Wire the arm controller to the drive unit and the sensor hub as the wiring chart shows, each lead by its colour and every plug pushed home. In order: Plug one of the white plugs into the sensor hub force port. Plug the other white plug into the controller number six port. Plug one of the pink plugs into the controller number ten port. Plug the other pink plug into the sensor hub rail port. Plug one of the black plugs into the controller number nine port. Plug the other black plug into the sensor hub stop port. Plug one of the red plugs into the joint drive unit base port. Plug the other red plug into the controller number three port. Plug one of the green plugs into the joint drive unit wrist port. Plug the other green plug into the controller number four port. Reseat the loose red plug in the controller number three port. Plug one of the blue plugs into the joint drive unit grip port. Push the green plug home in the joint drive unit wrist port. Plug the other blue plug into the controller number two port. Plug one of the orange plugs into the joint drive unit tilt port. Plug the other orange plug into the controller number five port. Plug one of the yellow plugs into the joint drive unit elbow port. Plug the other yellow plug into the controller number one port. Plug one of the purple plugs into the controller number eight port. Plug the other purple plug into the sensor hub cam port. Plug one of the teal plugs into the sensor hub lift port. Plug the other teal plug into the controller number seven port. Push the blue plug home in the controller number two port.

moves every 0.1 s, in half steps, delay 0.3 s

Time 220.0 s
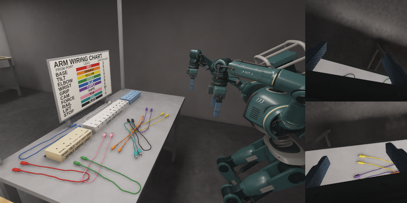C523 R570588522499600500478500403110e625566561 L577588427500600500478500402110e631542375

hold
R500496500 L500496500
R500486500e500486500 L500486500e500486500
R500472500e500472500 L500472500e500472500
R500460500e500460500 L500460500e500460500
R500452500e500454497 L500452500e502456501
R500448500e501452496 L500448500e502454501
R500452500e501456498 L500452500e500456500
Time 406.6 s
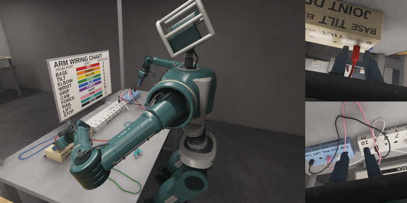C523 R476600564466593512467500406030e567565564 L386636414428565525467501405030e460589334

L552462491532482474500
L549468494539474467500
L542482504543468462490
L532492517545466459500
L525500526545464456500
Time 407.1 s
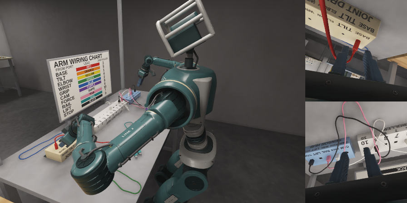C523 R476600564466593512467500406030e567565564 L399626410435570530481523405030e465584326

L518502533543464455500e489506512
L515504536540462453500
L516504539539462451500
L516508539536462452500
L516508539533462449500
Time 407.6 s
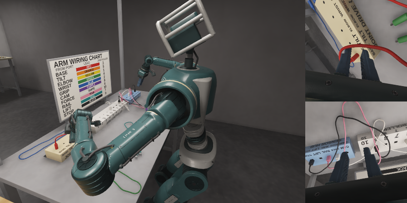C523 R476600564466593512467500406030e567565564 L406625416453578541526557422020e466584325

L516506539531462448500
L516506539529460447500
L514510538528460446500
L514514538523462445500
L512522534521464445500
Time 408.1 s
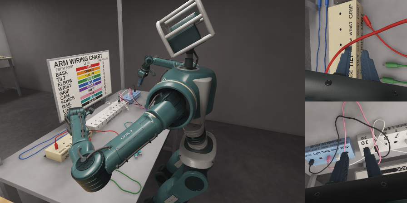C523 R476600564466593512467500406030e567565564 L410626426474581553575552459020e462589331

L510530530517466450500
L508534523514470458500
L505532516509478467500e499514514
L503524510507486478500
hold
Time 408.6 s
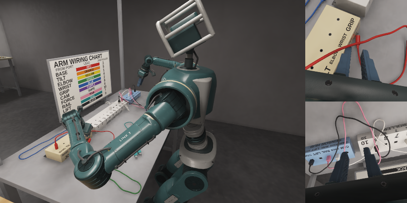C523 R476600564466593512467500406030e567565564 L413632435493578562599513495020e460596339

hold
hold
L500522497490490500500
L501544496481480499500
L502558501480478497500
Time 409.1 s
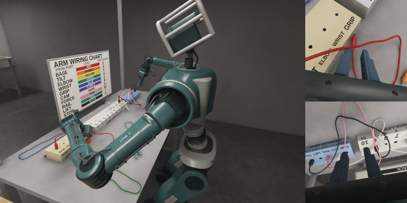C523 R476600564466593512467500406030e567565564 L414636437498576565600499504020e460598341

L499558504483482500500
L500548507490490500500
L501530506
L500514503
hold
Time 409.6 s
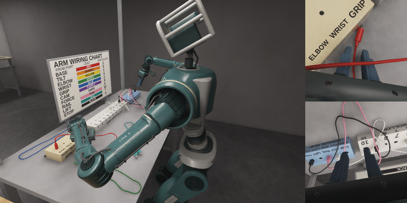C523 R476600564466593512467500406030e567565564 L414648437490584553598500519020e459600344

hold
L500502500500500500480
hold
hold
hold
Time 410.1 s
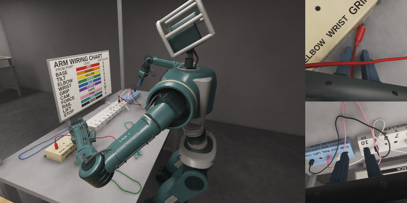C523 R476600564466593512467500406030e567565564 L414650437489584553598500520020e460602345

hold
hold
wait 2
L505496496
L513490490
L524486481
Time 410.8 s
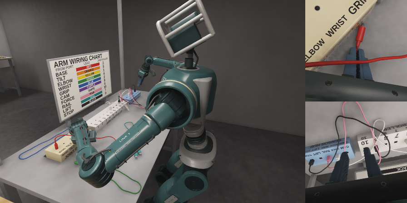C523 R476600564466593512467500406030e567565564 L414650437490584553598500520003e460602345

L532488474
L535496473
L533504475
L528508483
L517508490
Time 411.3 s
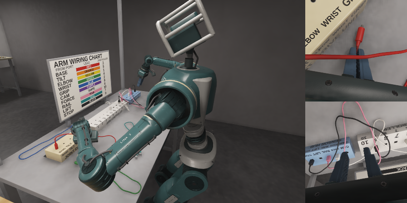C523 R476600564466593512467500406030e567565564 L419648434489584552598500520003e462600340

L508506499
L503504500498500499500
hold
hold
hold
